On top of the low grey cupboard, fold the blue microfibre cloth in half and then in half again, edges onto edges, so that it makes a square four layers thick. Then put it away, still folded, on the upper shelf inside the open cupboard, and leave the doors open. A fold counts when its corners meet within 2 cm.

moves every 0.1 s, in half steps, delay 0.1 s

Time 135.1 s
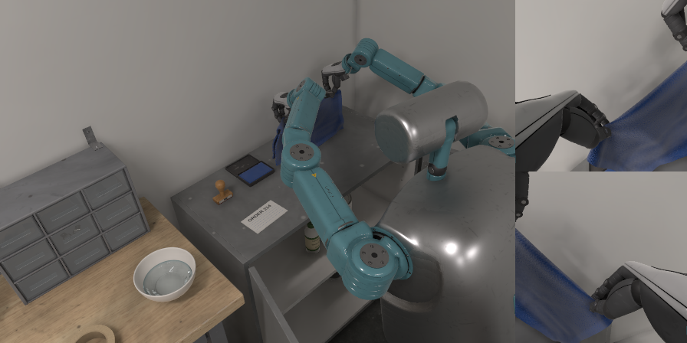C538 R539690601489599512437484576000t516537625i522551626m506551626e617678546 L497690565486596524562527426000t517458623i522443626m506446624e505661464

hold
hold
hold
hold
hold
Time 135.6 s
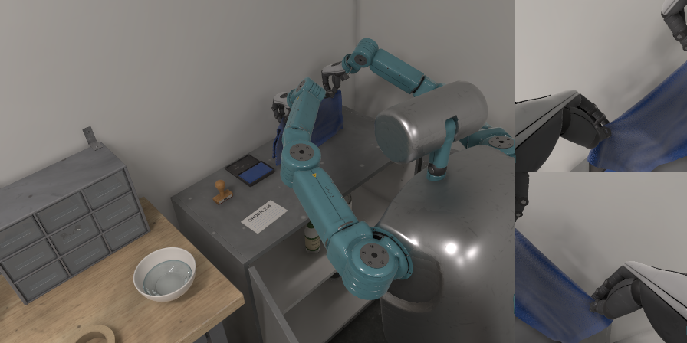C538 R539690601489599512437484576000t516537625i522551626m506551626e617678546 L497690565486596524562527426000t517458623i522443626m506446624e505661464

hold
hold
hold
hold
hold
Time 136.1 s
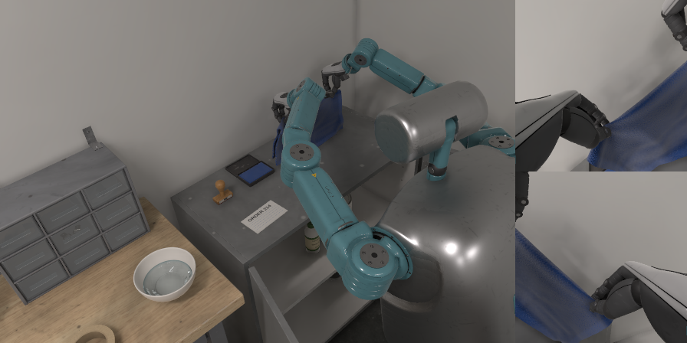C538 R539690601489599512437484576000t516537625i522551626m506551626e617678546 L497690565486596524562527426000t517458623i522443626m506446624e505661464

hold
hold
hold
hold
hold
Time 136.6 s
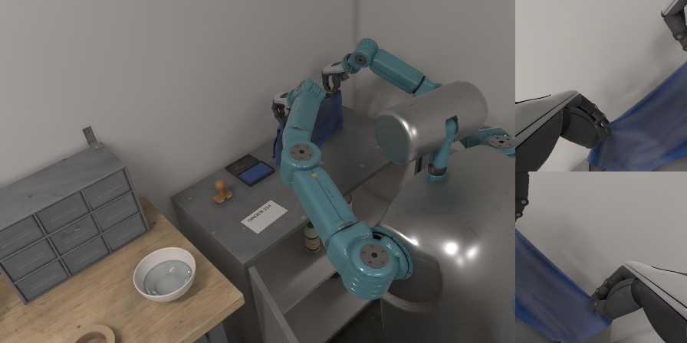C538 R539690601489599512437484576000t516537625i522551626m506551626e617678546 L497690565486596524562527426000t517458623i522443626m506446624e505661464

hold
R509512490501500498500 L509512490
R518526476501500496500e535512502 L520526477
R527536467501500496500 L527536467
R530538462500500493500 L531538461
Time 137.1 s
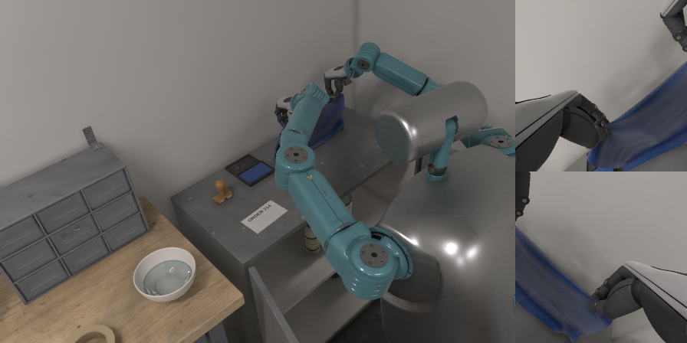C538 R542694597491599512436485576000t516537625i522551626m506551626e621680546 L500694562486596524562528426000t517458623i522443626m506446624e501662462

R533540457500500493500 L536538457497498501500e471502483
R536538454500500493500 L537540455
R540538452499502490500 L539540454e478520493
R539540454499502490500 L540540452497500501500e480530494
R536544454499500490500 L539542454496500499500
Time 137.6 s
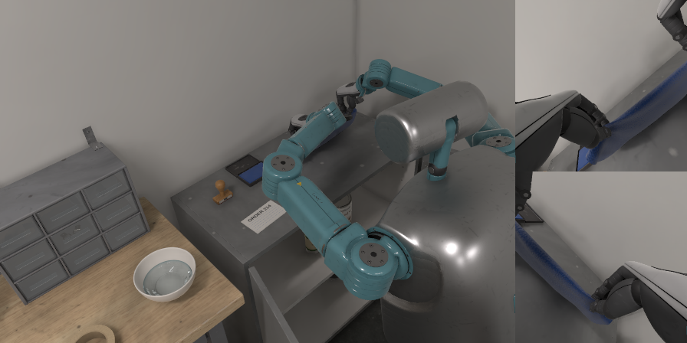C538 R552704585499599513436489576000t516537625i522551626m506551626e633685546 L510704550485596523562527427000t517458623i522443626m506446624e493664458

R537544455498500489500 L539544456
R537544455498500489500 L536546457497498501500
R535546456499500490500 L536546457497498501500
R536546457499500490500 L537544455496500499500e501514503
R535544459499500490500 L536544457496500499500e503514502
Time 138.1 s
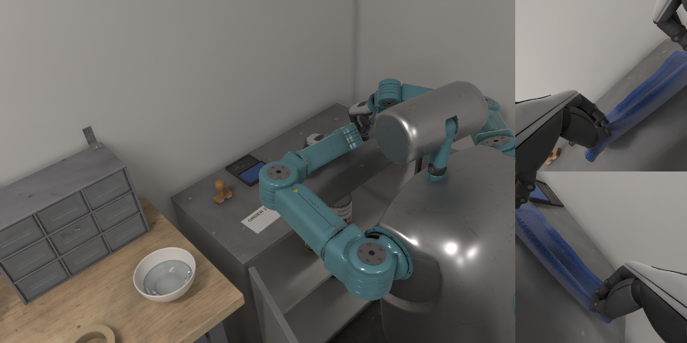C538 R562716573507599513435495576000t516537625i522551626m506551626e644689544 L520716538485597521563526426000t517458623i522443626m506446624e490671458

R532540459499500490500 L534540460497500501500e505516503
R530534462500500493500 L533536462497500501500e507516504
R526528469499500494500 L526528469
R520518477499500494500 L518518476
R512510486 L511510488
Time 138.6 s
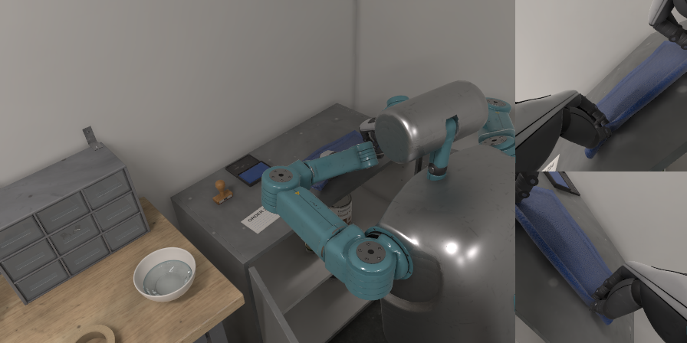C538 R570726563514598513435499576000t516537625i522551626m506551626e651691541 L528726528485597519562524426000t517458623i522443626m506446625e491675458

L503502495
Lt504464479
hold
Ri496471484m500487492 L499500502t504465480
Rt503530485i497483491m499496495 Lt502478489i498518492m499504497
R499498502t501502497i499508500m499514500 L500498500t499504499i499497498m499489500
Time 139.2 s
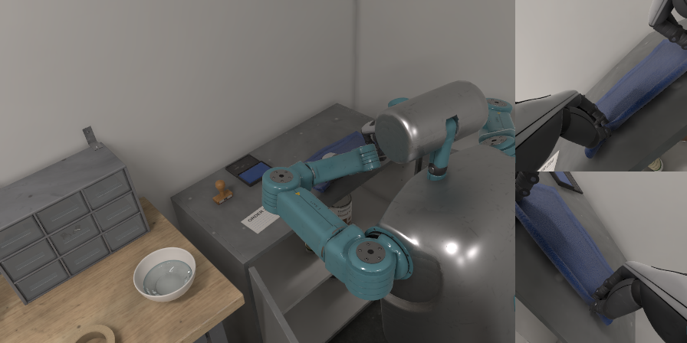C538 R571726562515598513435500576000t515537625i522551626m505551625e652691540 L529726527485597519562524426000t517458623i522443626m506446625e492675459

R500494500t500481500i499523500m500525501 L500494500t498523501i500482499m499482500
R500488500t499476500i499523500m501521501 L500488500t499528502i501479500m500482501
R500472500499494502500t500474500i498523498m501518500 L500474500498508499500t499527502i501481501m500483501
R497458501499484502500t500489500i499510499m501508500 L500458500498516499500t500511500i500493500m500491500
R493454503499476502500t500498500i499503499m500504500 L499454502497524498500t500502500m500496500
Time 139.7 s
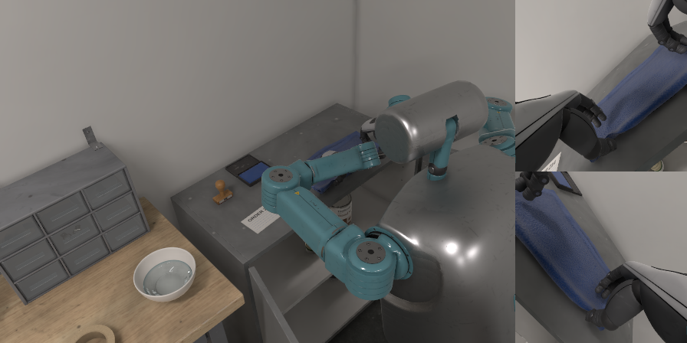C538 R571724562515598513435500576035t515522625i522572626m504572625e652690541 L529724527485597519562524425036t515478624i521426625m504429625e491674458

R490462508498470503500 L502462504494532498500
R485478512496466502500 L503476507494536498500e472480477
R482488512496466502500 L503488507497536498500e472488477
R478494512496466502500 L502496508497536498500
R479496513496466502500 L502496508495536497500
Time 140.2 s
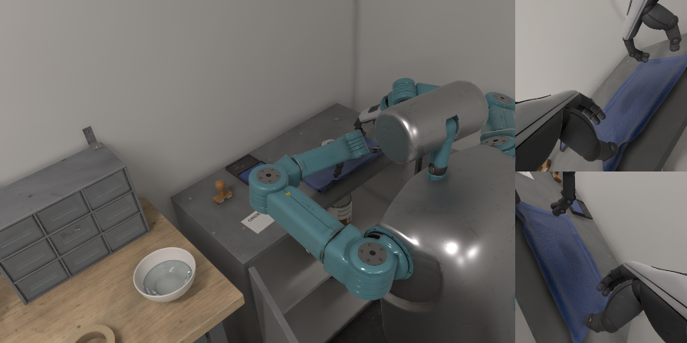C538 R568715564509599514416500554047t515516624i521578625m504578625e654687541 L530715528492598518537520409047t515484624i521422625m504423625e484669452

R479496513496464502500 L502496508494536498500
R481496511496464502500e489496505 L503496507494536498500
R481496511496466502500 L503496507494536498500
R479496513497466501500 L504496508496536499500
R479496513497466501500 L503496509494536501500
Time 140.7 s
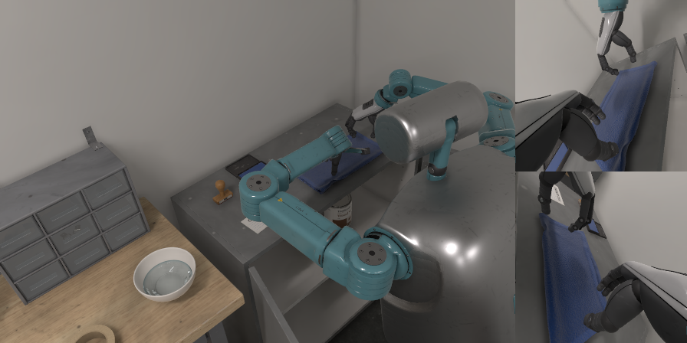C538 R562714568503599512403500524047t515516624i521578625m504578625e651687542 L531714530499599514505514401047t515484624i521422625m504423625e479670448

R479496510497466501500 L505496511494538501500e500498500
R474498507497464501500 L508498513494538501500e503496502
R470500502496464499500 L513500516494536501500
R466502497496466499500 L518502520494536501500
R463504494496466499500 L522502522496536502500
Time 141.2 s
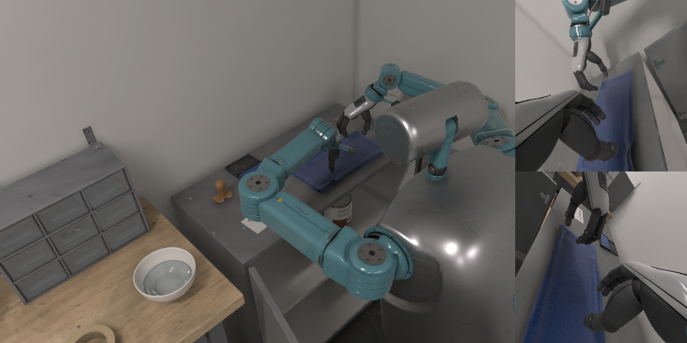C538 R555713570499600509400500491047t515516624i521578625m504578625e641688544 L533713533502600509471509405047t515484624i521422625m504423625e480670449

R460504492497466498500 L523502523496536502500
R460504492497466498500 L525504524495536504500
R460504492497466498500 L526506525497538505500
R459506489497466498500 L526506525497538505500e550504536
R456514487498466499500 L528516526496536502500e556500535
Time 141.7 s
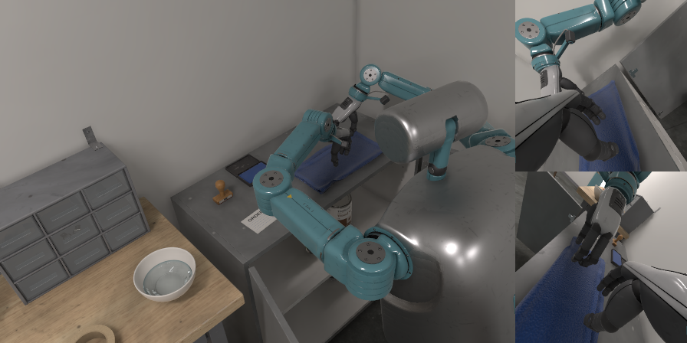C538 R544714567498600504408500460047t515516624i521578625m504578625e625688546 L540714539502600503440504420047t515484624i521422625m504423625e489674457

R454524486498470499500 L530522527498532503500
R461530486498478499500 L528530523499524504500
R472530488498486499500 L521530519501514503500
R486520493 L512520511500506500500
R495508497500498500500 L503508502500502500500
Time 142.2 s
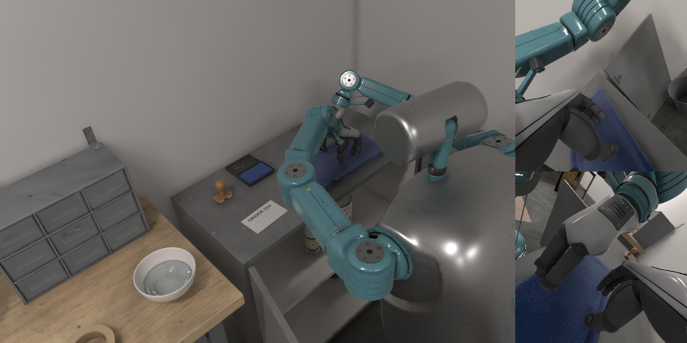C538 R534720564499600502421500439047t515516624i521578625m504578625e609688544 L547720545500600501422500437047t515484624i521422625m504423625e503677465

R500500500 L500500500
hold
R500502500 L500502500
R502518501 L500518500
R502534501502500501500 L500534500
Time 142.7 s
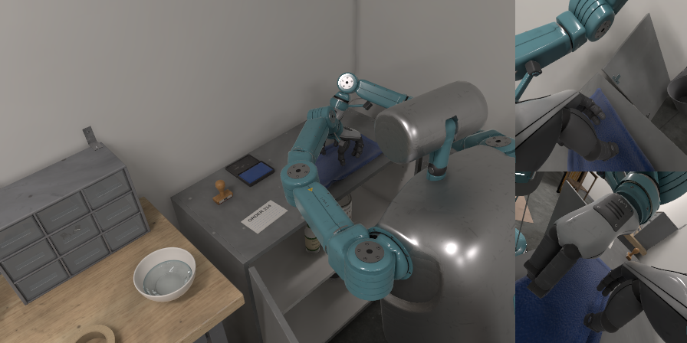C538 R533722563499600502421500438047t515516624i521578625m504578625e609689544 L547722546500600501422500438047t515484624i521422625m504423625e504677465

R502536501 L499536502
R500526500 L500526500
R500516500 L500516500
R500512500i501499501 L500512500
hold
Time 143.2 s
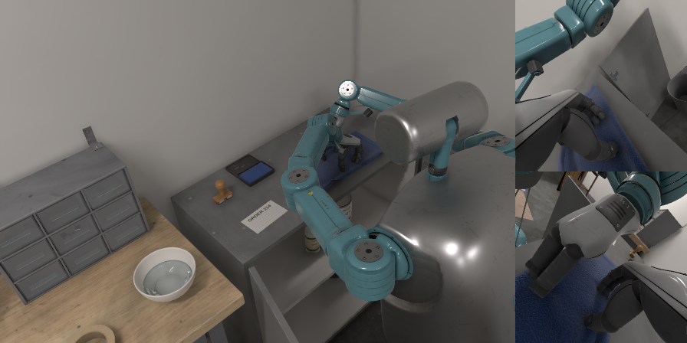C538 R533728563498600503421500438047t515516624i521577625m504577625e610692543 L547728546500600501422501438046t515484624i521423625m504423625e504681465

Lt500499500m500499501
hold
Li500500501
hold
Rt500501500i500501500 Lt501499500
Rt500503500i500496500m500498501 Lt501496500i500503500m500502500
Rt500505500i500494500m500495500 L498508499t500495500i500506500m500505500
R502508501
Rt500505500i500494500m500495500 Lt500495500i500506500m500505500
Rt500505500i500494500m500495500 Lt500495500i500507499m500505500
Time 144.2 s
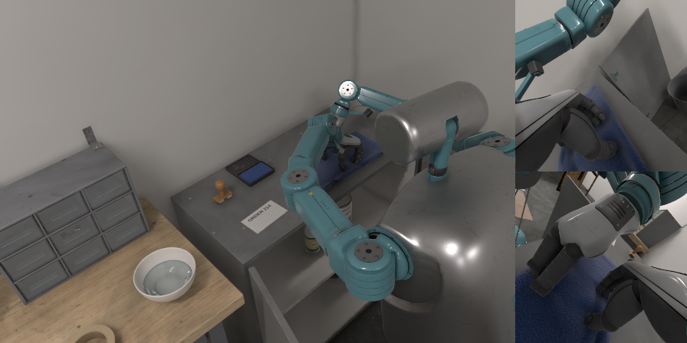C538 R533728563498600503421500438040t515518624i521573626m504574625e610693543 L547728546500600501422501438040t515482624i521427626m504427625e504681465

Ri500494500 Li500507499
Rt500505500i500493500m500495500 Lt501495500i500506500m500504500
Rt500505500i500493500m500496501 Lt501495500i500505500m500504500
Rt500505500i500493500m500496501 Lt501495500i500504500m500504500
Rt500505500i500492499m500495500 Lt500495500i500506500m500504501
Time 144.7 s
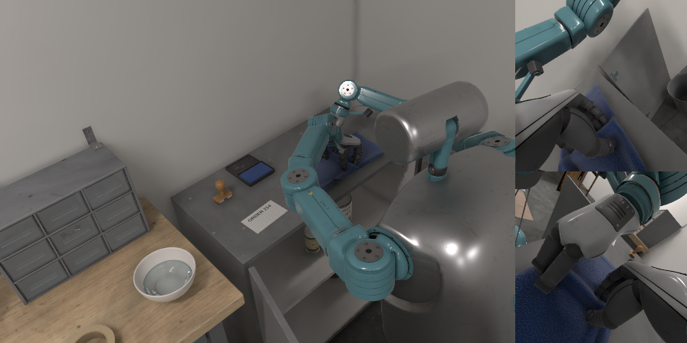C538 R533728563498600503421500438028t515523625i521566626m504567625e610693543 L547728546500600501422501438028t515477625i521434626m504433625e504681465

Rt500506500i500492499m500494500 Lt500495500i500505500m500504501
Rt500506500i500492499m500495500 Lt500494500i500505500m500504500
Rt500506500i500494500m500495500 Lt500494500i500506500m500505500
Rt500506500i500494500m500495500 Lt500494500i500506500m500505500
Rt500507499i500493499m500495500 Lt500494499i500506499m500505500
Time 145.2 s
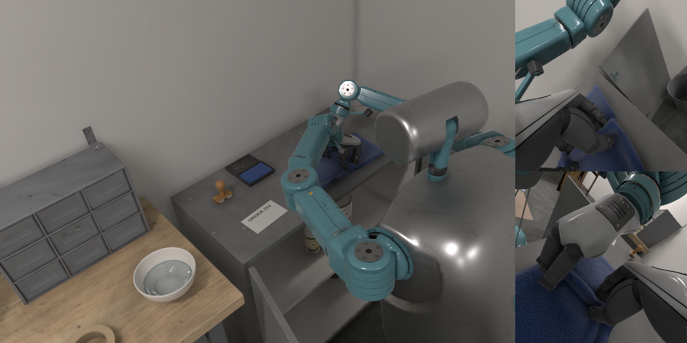C538 R533727563498600503421500438014t516529625i521557626m504559625e610693543 L547728546500600501422501438016t515471625i521440626m504439625e504681465

Rt500508499i500492499m500495500 Lt500493499i500507499m500505500
Rt499503499i500495499m500494500 Lt500493500i500507500m500505500
Ri500498499m500494499 Lt500498500m500505500
Rm500494499 Li500501499m500506499
Rm500493499 Lm500505499
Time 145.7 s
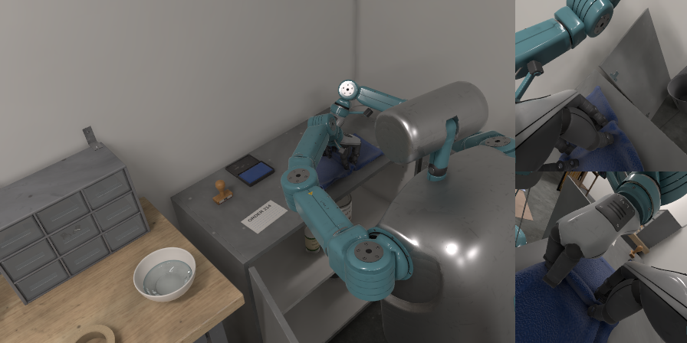C538 R533727563498600503421500438008t516530625i521553626m504553626e610692543 L548727546500600501422501438008t515468626i521446627m504444626e504681465

Rt501519495i499488496m500494497 L497508501t502479494i499513495m500506497
Rt503534487i498478490m501490494 Lt504464485i498524490m501510494
Rt505545477i497470484m501486490 Lt506454475i497531484m501514491
hold
Ri497471484 L498508499t506456476
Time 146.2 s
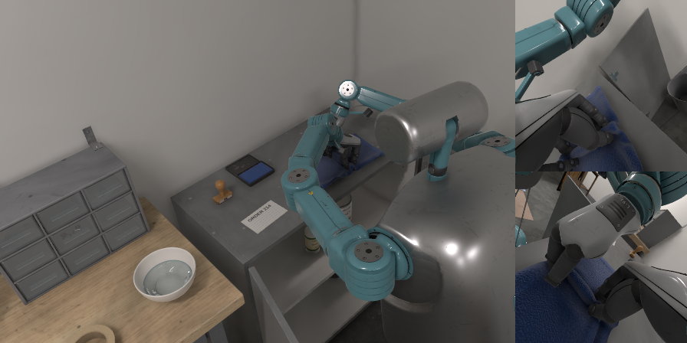C538 R533727563498600503421500438004t516532625i521551626m505551626e610693543 L547727546500600501422501438004t515466625i521448626m504447625e505681465

Rt505543477 Lt506456476
Rt505544477i497470484m500485492 Li497530484m503513493
R498506499 L497506498t506456476m503514493
R490494491i496470483m500484491 L489494488497500501500
R477476480497498501500t506546476m501484491 L478476478496500502500
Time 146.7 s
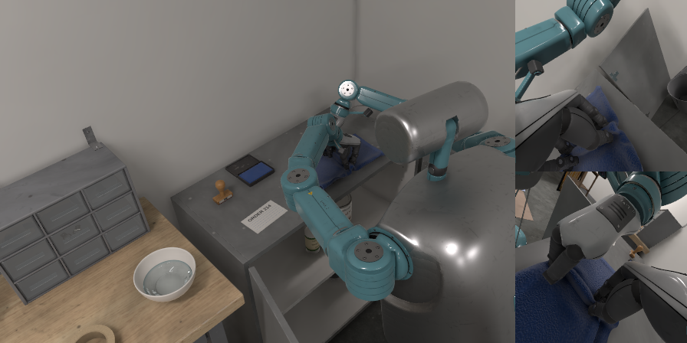C538 R533727563498600503421500438003t515532625i521549625m504550625e610693543 L547727546500600501422501438003t515466625i521448626m507447625e504681465

R466458468498496503500 L468458469496498502500t507454475i497530483
R462444460498496503500 L464444461498496503500
R457440457498496503500 L460442456498496503500
R455444455496496502500 L456444454496496502500
R452448453496496502500 L455448453496496502500e451464465
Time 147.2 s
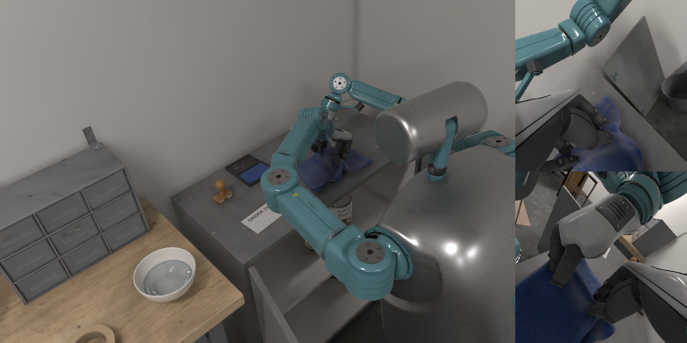C538 R523715553496600500423497436003t516532625i521550625m505550626e603688542 L538715536497600499423497436003t514466625i521449626m501449624e492675459

R448452448498496503500 L451452450495496504500e454464461
R444458443497496505500 L448456445495496504500e454470457
R443462442497496505500 L446460444495496504500e455476453
R443462442497496505500 L444462443495496504500e456480451
R441464441495496504500 L444464443495496504500e460480452
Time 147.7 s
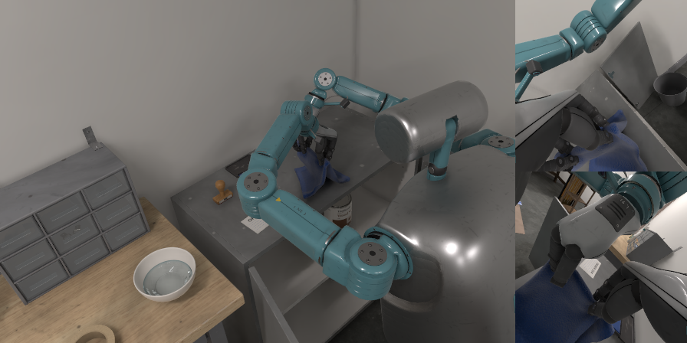C538 R509702538493600497426493433003t516532625i521550625m505550626e592682538 L524702522494600495426492433003t514466625i521449626m501449624e479667448

R441464441495494504500 L444466443493496503500e462482445
R442464439497494505500 L445464441495494504500
R443466442497496505500 L445466441495494504500
R445470446496496502500 L448468448495496504500
R457476457498496503500 L460476459496498502500
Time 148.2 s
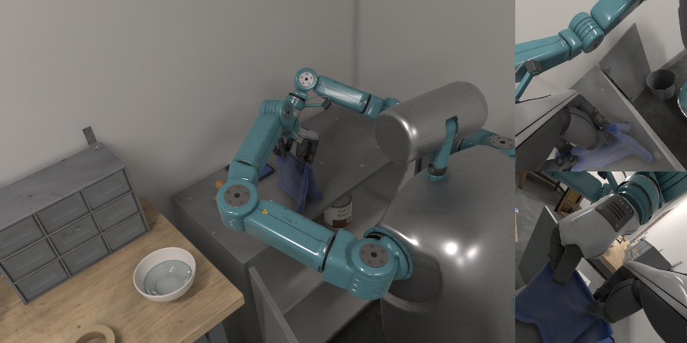C538 R493693522490599493429488431003t516532625i522550626m505550626e577675529 L508693506491599491429487430002t514467625i521449626m502449624e469662433

R471482471e480476477 L471482471496498502500
R486490488e491480489 L486490486
R495496497
hold
hold
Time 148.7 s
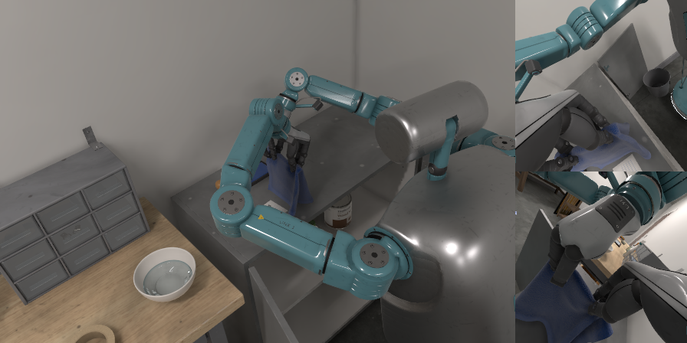C538 R487689516489599492430486430003t516532625i522550626m505550626e571669523 L503689501490599489430485430002t514467625i521449626m502449624e466660428

hold
R500500500
hold
hold
hold
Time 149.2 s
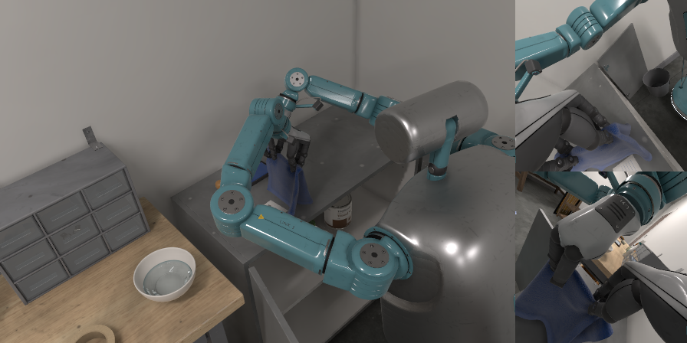C538 R487690517489599492430486430003t516532625i522550626m505550626e571669523 L503690501490599489430485430002t514467625i521449626m502449624e466660428

hold
hold
hold
hold
hold
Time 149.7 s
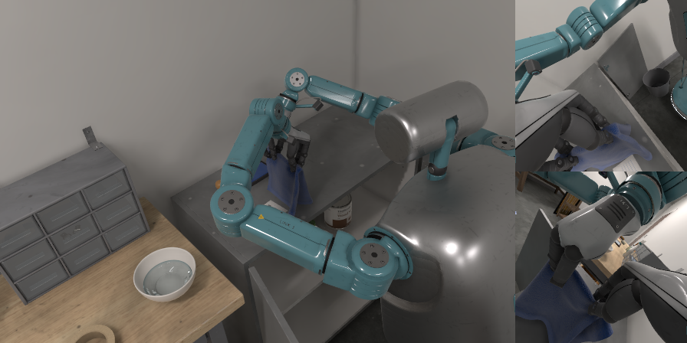C538 R487690517489599492430486430003t516532625i522550626m505550626e571669523 L503690501490599489430485430002t514467625i521449626m502449624e466660428

hold
hold
hold
hold
hold
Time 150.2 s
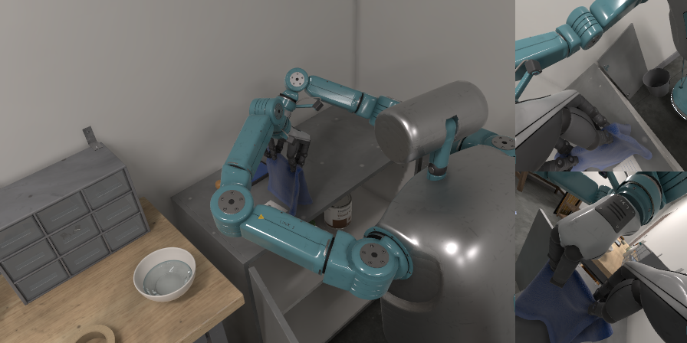C538 R487690517489599492430486430003t516532625i522550626m505550626e571669523 L503690501490599489430485430002t514467625i521449626m502449624e466660428

hold
hold
hold
hold
hold
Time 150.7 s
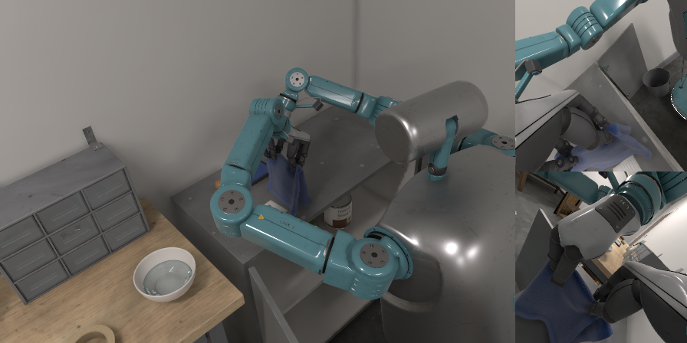C538 R487690517489599492430486430003t516532625i522550626m505550626e571669523 L503690501490599489430485430002t514467625i521449626m502449624e466660428

hold
hold
hold
hold
hold
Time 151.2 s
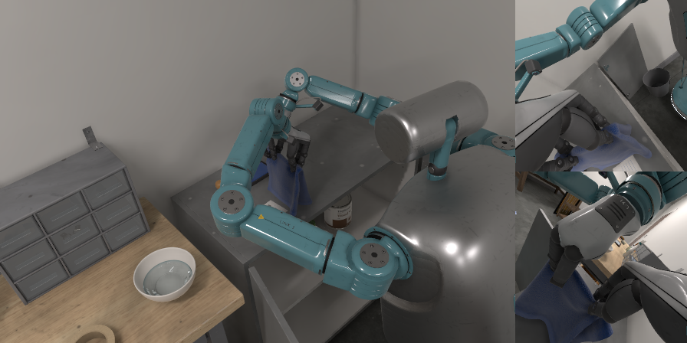C538 R487690517489599492430486430003t516532625i522550626m505550626e571669523 L503690501490599489430485430002t514467625i521449626m502449624e466660428

hold
hold
hold
R508512510 L509512508
R518524520499498502500 L518524520501498498500
R533524534 L533524534500498500500
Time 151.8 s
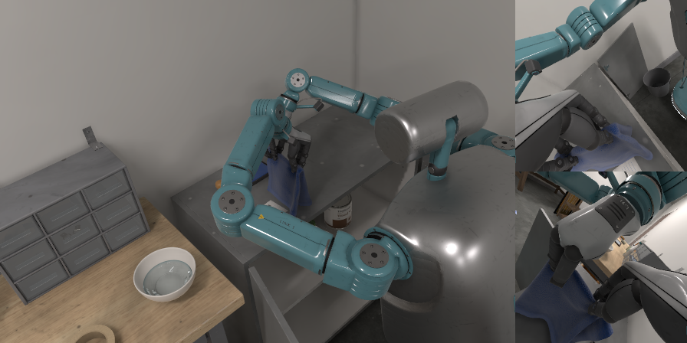C538 R489691518489599492430486430003t516532625i522550626m505550626e572670524 L504691502490599489430485430002t514467625i521449626m502449624e466661428

R542516545497500501500 L543518543e526496544
R549514550497500501500 L551514549e533494551
R550518551499500502500 L550516551499500502500e537496552
R552524552499500502500 L552522552e541502554
R552528552 L552528552e542506552
